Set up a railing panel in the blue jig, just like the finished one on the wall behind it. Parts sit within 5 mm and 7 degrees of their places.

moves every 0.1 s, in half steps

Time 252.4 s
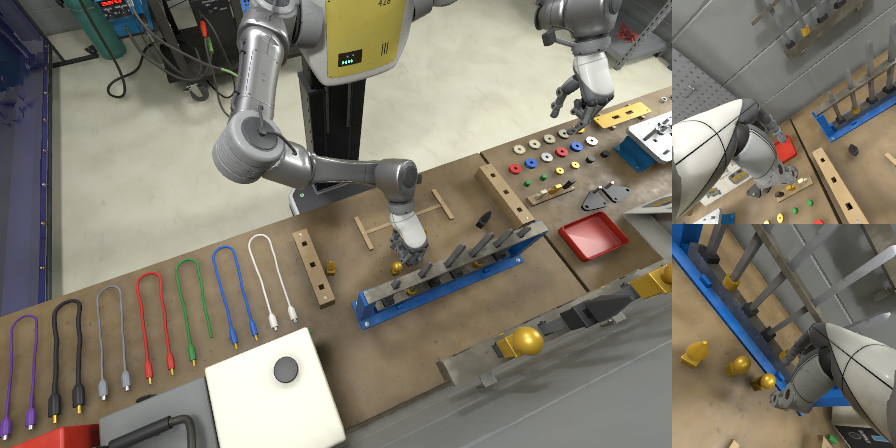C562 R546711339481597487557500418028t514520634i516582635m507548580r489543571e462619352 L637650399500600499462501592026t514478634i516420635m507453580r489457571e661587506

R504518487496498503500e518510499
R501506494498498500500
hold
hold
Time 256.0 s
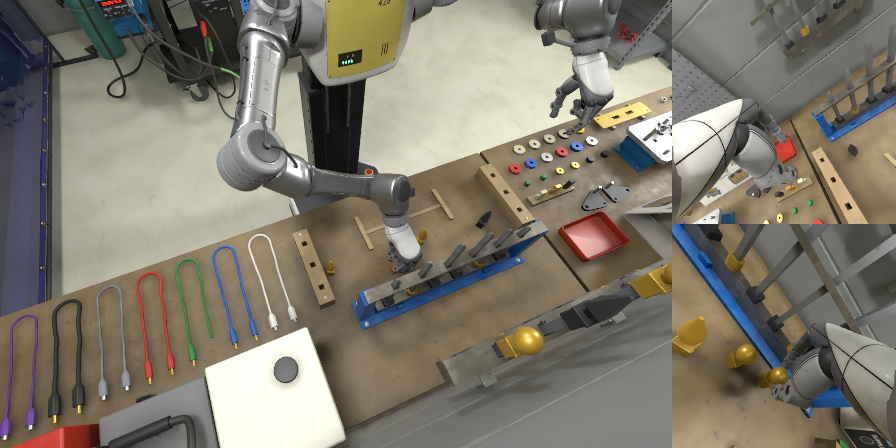C562 R544720336481597486558500419013t515530634i516571635m507548570r489545562e461625352 L636650399500600499462501592026t514478634i516420635m507453580r489457571e661587506

R471440521500498500500t500511497m499501498e471454499
R465422520500496500500t500511497r500502499e464438502
R464406512500496502500t500511497e456428506
R465398498500496502500t500511498e453420510
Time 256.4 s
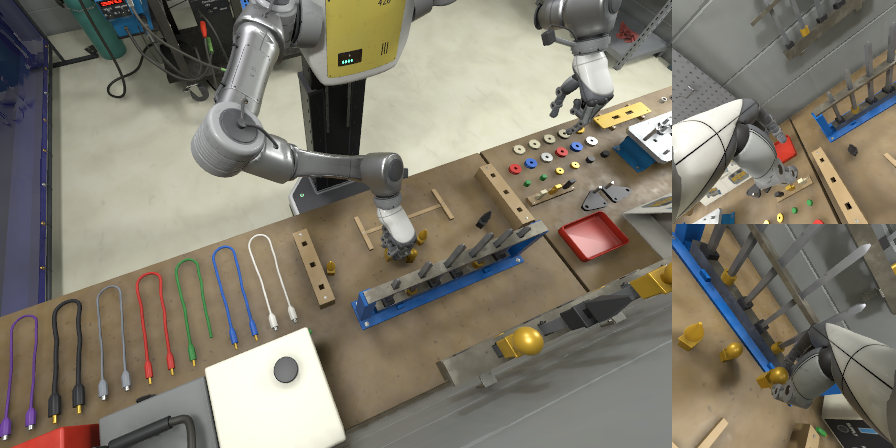C562 R537703340481597485560499420013t515530634i516571635m507549568r489547560e453613353 L636650399500600499462501592026t514478634i516420635m507453580r489457571e661587506

R471398485502494500500t500511498e452418516
R481396471502494500500t500511497e459422519
R487400460500494502500t500511497e465428520
R491404449500494502500t500511497i502489497e477430522
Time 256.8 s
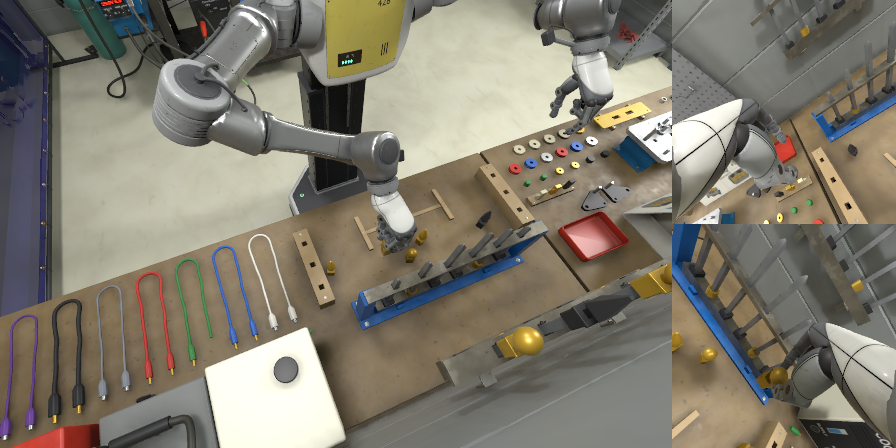C562 R533684336482597485563500423013t515530634i516571635m507549568r489547560e443596357 L636650399500600499462501592026t514478634i516420635m507453580r489457571e661587506

R496410442500494500500t500511497
R500424439500494500500t500511497
R504440438500496500500t500511497
R508462440500496500500t500511497
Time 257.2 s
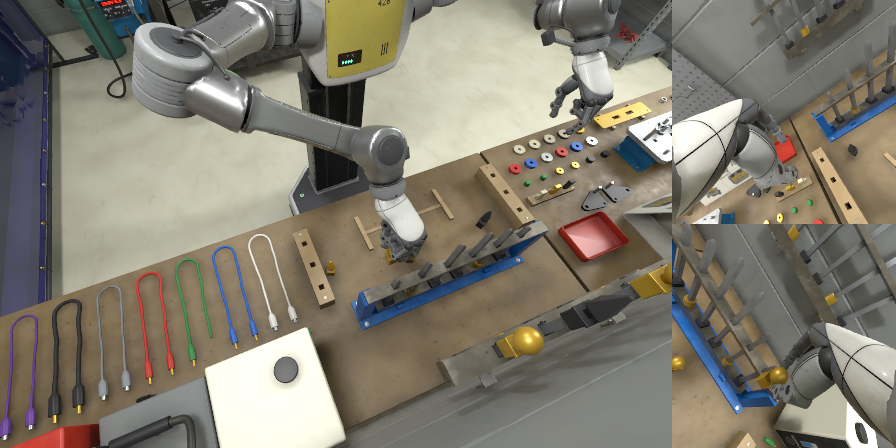C562 R533665321482597484567500426013t515530634i517571635m507549568r489547560e440586361 L636650399500600499462501592026t514478634i516420635m507453580r489457571e661587506

R512482449t500511497
R512498463t500511497
R506504479t500511497e517506493
R501504492498500498500t500511497e510502496
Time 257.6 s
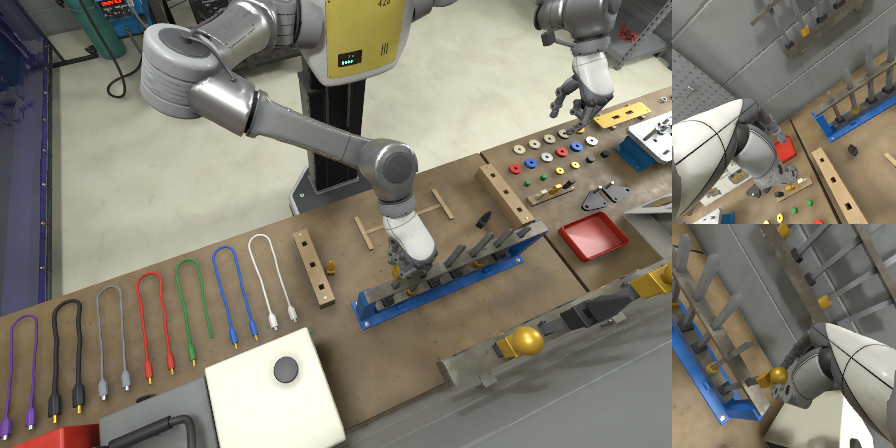C562 R535664312482597484568501427013t515530634i517571635m507549568r489547560e444586360 L636650399500600499462501592026t514478634i516420635m507453580r489457571e661587506

Rt500511497
Rt500511497
Rt500511497
Rt500511497
Rt500511497
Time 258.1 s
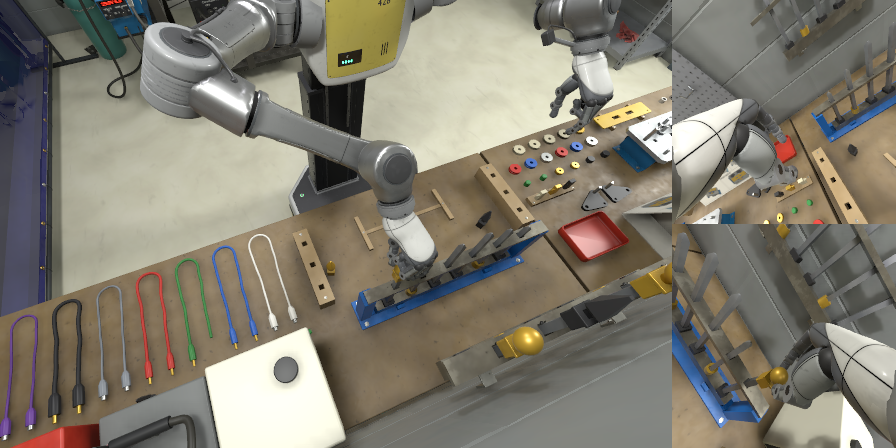C562 R535664312482597483568500427013t515530634i517571635m507549568r489547560e444586360 L636650399500600499462501592026t514478634i516420635m507453580r489457571e661587506

R498498500t500511497
R500502498504502501500t500511497
R503504495506504501500t500511497
R504506497t500511497
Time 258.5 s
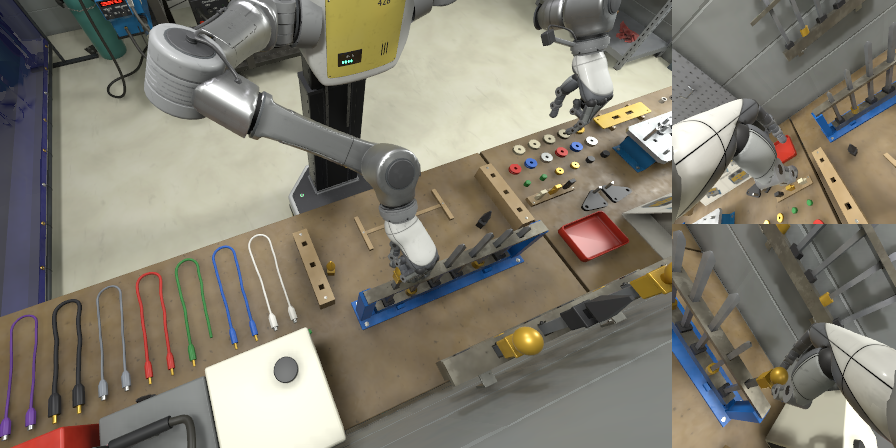C562 R536665311482597486567502426013t515530634i517571635m507549568r489547560e445586360 L636650399500600499462501592026t514478634i516420635m507453580r489457571e661587506

R498508498t500511497
R496510501500500500500t500511497
R496508503t500511497
R496508503t500511497
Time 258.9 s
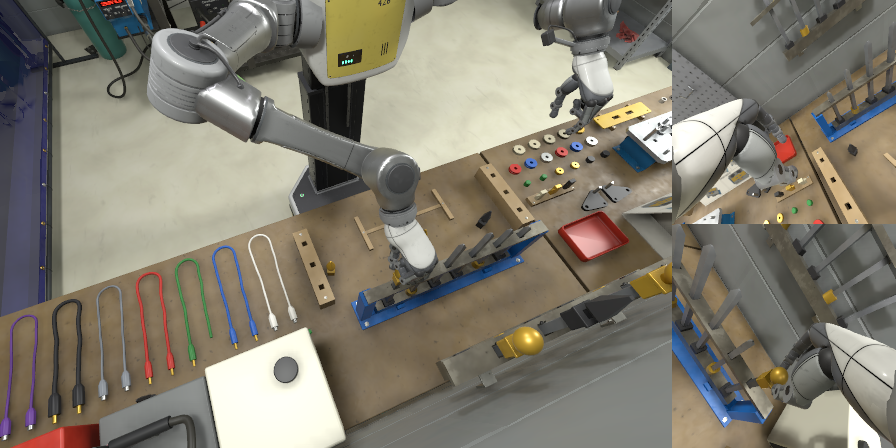C562 R536668311482597487567502425013t515530634i517571635m507549568r489547560e446588359 L636650399500600499462501592026t514478634i516420635m507453580r489457571e661587506

R498510502t500511497
R498510502t500511497
R498508500t500511497
R498510500t500511497
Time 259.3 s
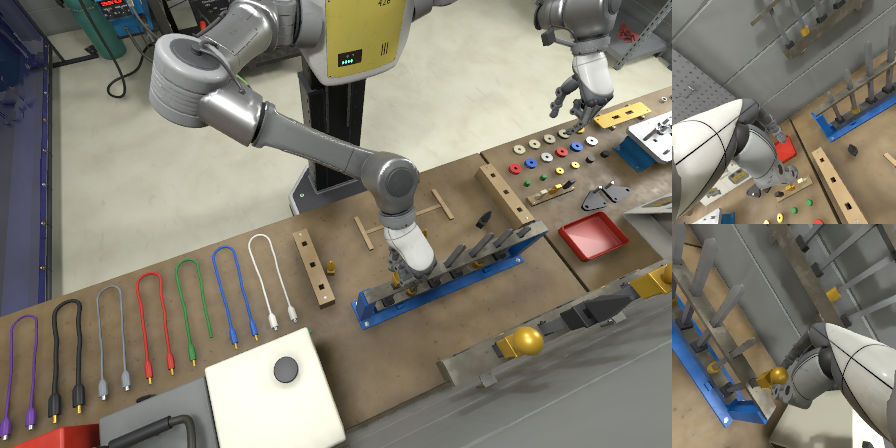C562 R536670311481597487567502425013t515530634i517571635m507549568r489547560e446589358 L636650399500600499462501592026t514478634i516420635m507453580r489457571e661587506

R496510503t500511497
R496508503t500511497
R498508502t500511497
R498508502t500511497
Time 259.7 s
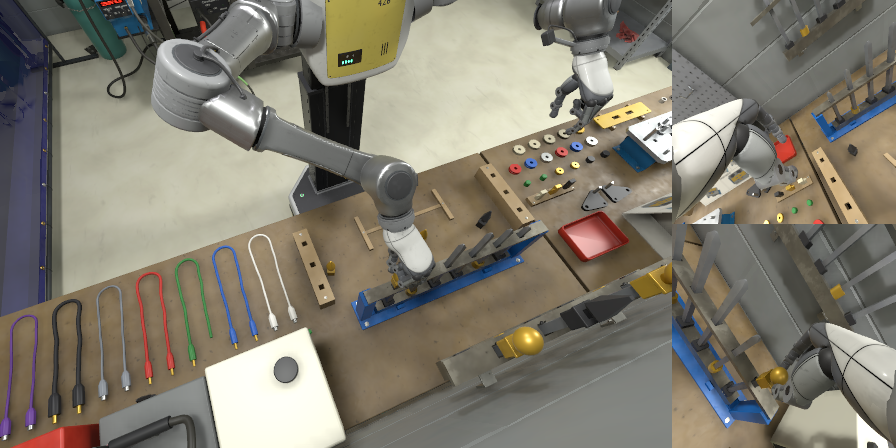C562 R536673311482597487567502425013t515530634i517571635m507549568r489547560e446591358 L636650399500600499462501592026t514478634i516420635m507453580r489457571e661587506

R498506502t500511497
Rt500511497
Rt500511497
Rt500511497
Rt500508498i501492498
Rt500503499i500497499
Rt500499500i500501500
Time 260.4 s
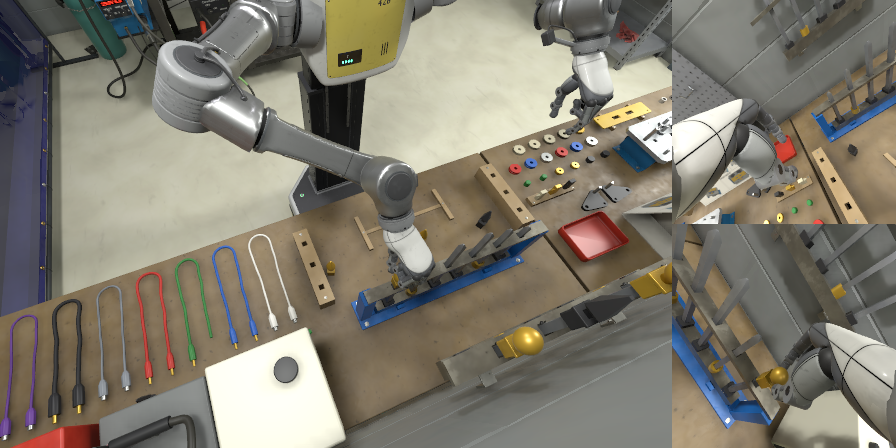C562 R536673311482597487567502425014t515530633i516571635m507549568r489547560e446591358 L636650399500600499462501592026t514478634i516420635m507453580r489457571e661587506

hold
Rt500499500i500501500
Rt500499500i500501500
Rt499497500i500503500
Rt499496500i500504500
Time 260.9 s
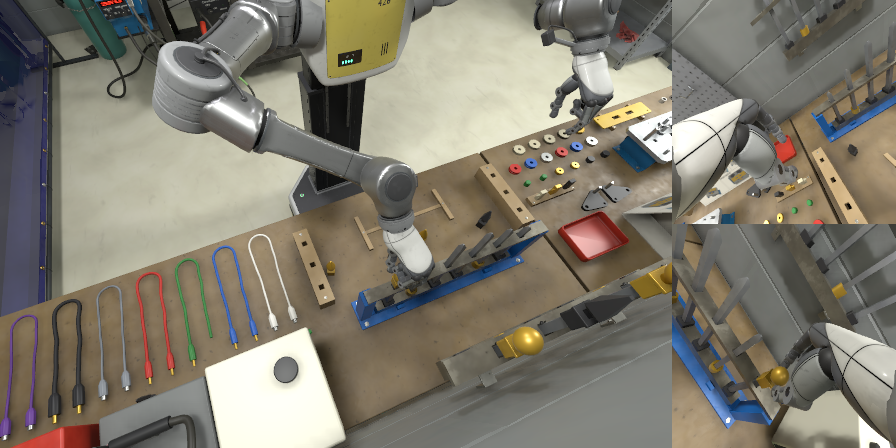C562 R536673311482597487567502425017t515527633i516574635m507549568r489547560e446592358 L636650399500600499462501592026t514478634i516420635m507453580r489457571e661587506

Ri500504500m500499503r500499503
Rm500498507r500499505
Rm500498508r500499506
Rt500499501i500501500m500499508r500499506
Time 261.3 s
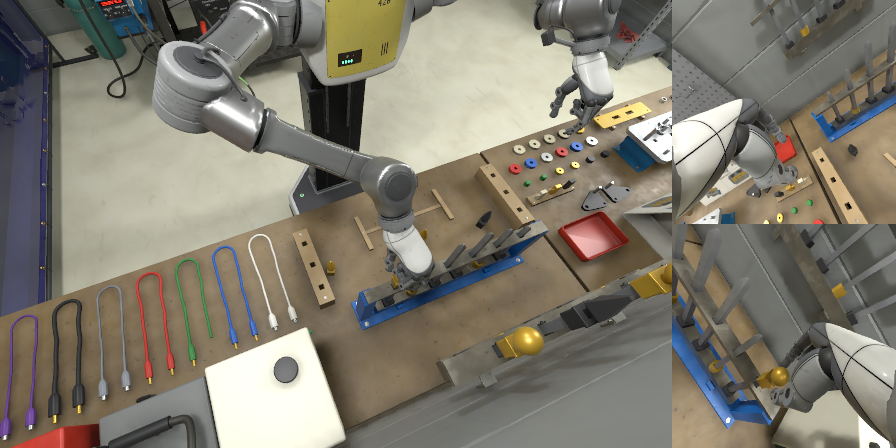C562 R536673311482597487567502425022t514524633i516578635m507547574r489546565e446592358 L636650399500600499462501592026t514478634i516420635m507453580r489457571e661587506

R498494502m500500505r500499505
R501476504r500498504
R505458507m500501502
R508446513e510466510
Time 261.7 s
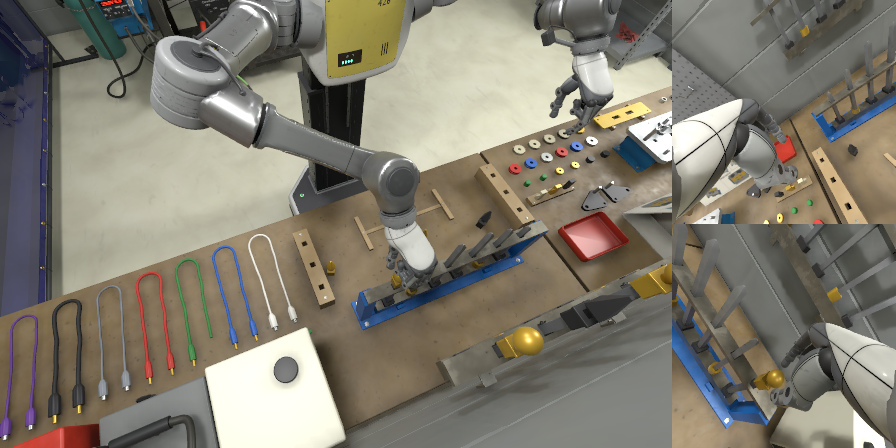C562 R537669311482597487567502425023t514523634i516579635m507547579r489544571e446589358 L636650399500600499462501592026t514478634i516420635m507453580r489457571e661587506

R507444519t500498500i500501500r500500501e508464511
R506458537502500498500t500497500i500503500e500472510
R506478558503500495500
R503504579505498495500
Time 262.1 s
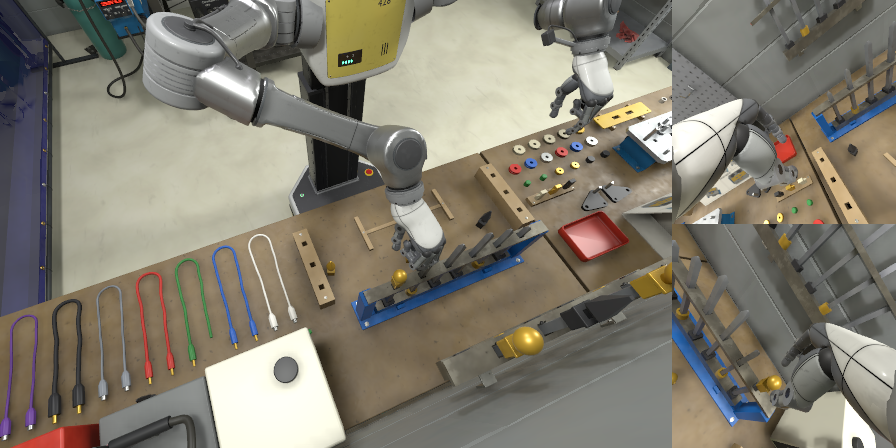C562 R539660319483598488567502425027t514521634i517581635m507547580r489544571e445583361 L636650399500600499462501592026t514478634i516420635m507453580r489457571e661587506

R507526590507498493500
R513552585507498491500
R519570574508498490500
R524582557508498490500e525558477
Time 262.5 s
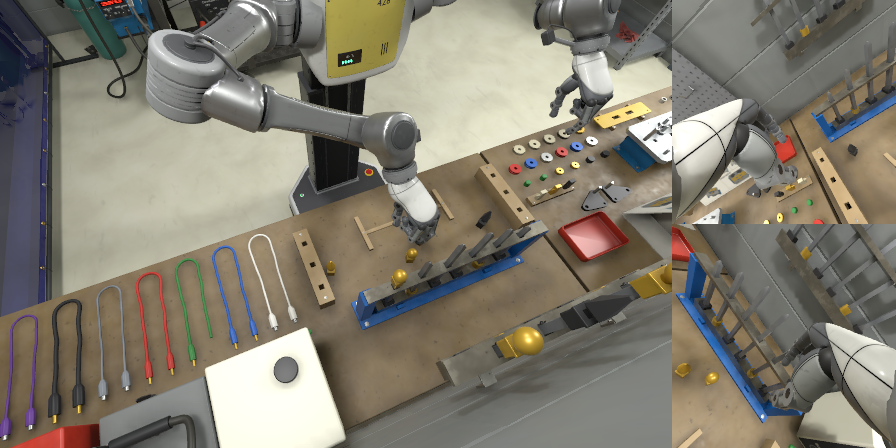C562 R543670337490599492568501427028t514520634i517582635m507547580r489544571e445590358 L636650399500600499462501592026t514478634i516420635m507453580r489457571e661587506

R527592540507498491500e528568477
R529596527507498493500e533580478
R528598520507500493500e529588481
R527594514507500491500e524588486
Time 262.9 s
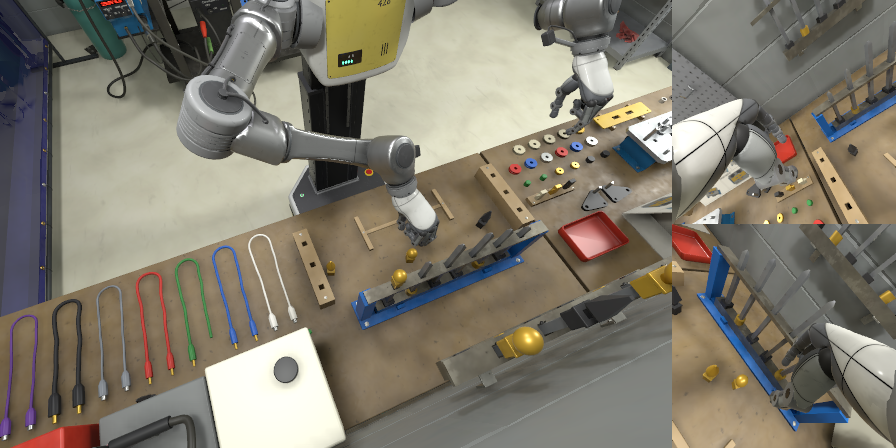C562 R550691344495600497569501427028t514520634i517582635m507547580r489544571e452606354 L636650399500600499462501592026t514478634i516420635m507453580r489457571e661587506

R524588508505498493500e525584492
R519576505503498495500e521570494
R515560504501500496500e516556497 Le501498494
R509542503499500496500e512540500
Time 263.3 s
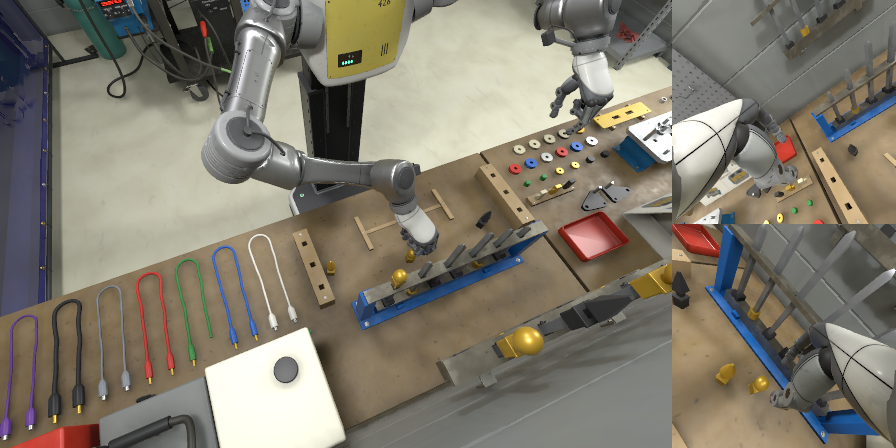C562 R555708345498600500569501428028t514520634i517582635m507547580r489544571e457621352 L636650399500600499462501592026t514478634i516420635m507453580r489457571e660587506

R505528503499500496500
R500514502
R498506500
hold
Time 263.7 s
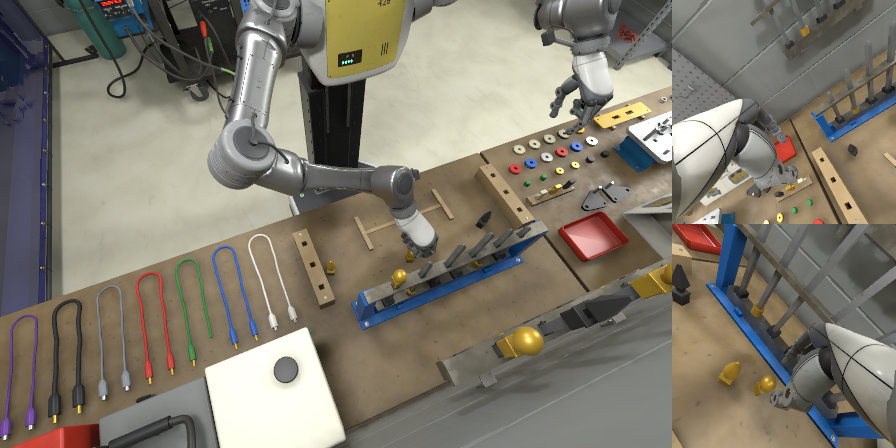C562 R556713346500600499569500428028t514520634i517582635m507547580r489544571e457625353 L636650399500600499462501592026t514478634i516420635m507453580r489457571e661587506

hold
hold
R496510503
R496522503
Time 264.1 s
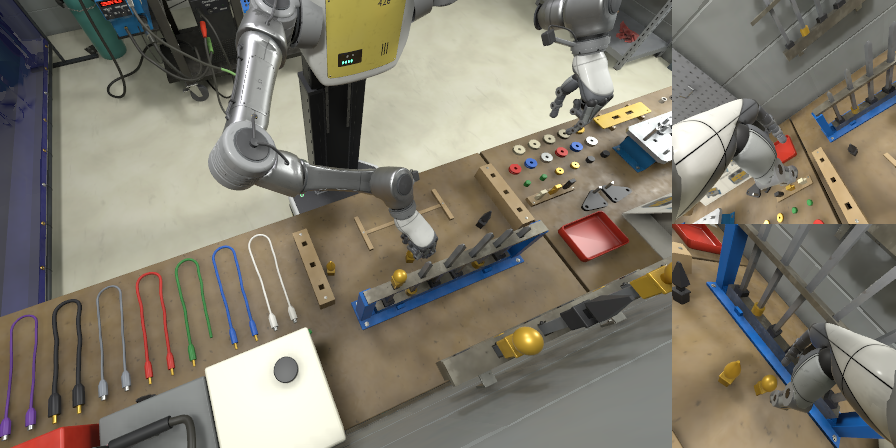C562 R556714346500600499569500428028t514520634i517582635m507547580r489544571e457626353 L636650399500600499462501592026t514478634i516420635m507453580r489457571e660587506

R496528501
R496528501
R496526501
R498522502t501503500i500498500
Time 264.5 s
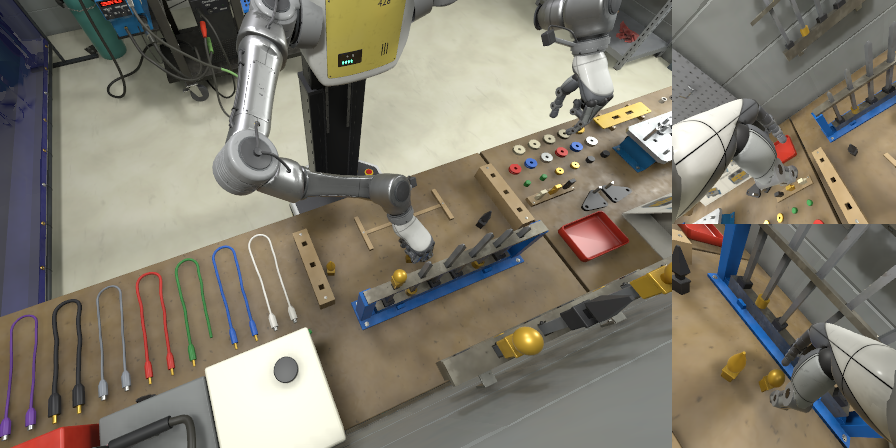C562 R556721346500600500569500428028t514520634i517582635m507547580r489544571e458631353 L636650399500600499462501592026t514478634i516420635m507453580r489457571e661587506

R498516502t501507500i500495500
R498512500t502510500i500492500
Rt502511500i500490500
Rt501504500i500489500
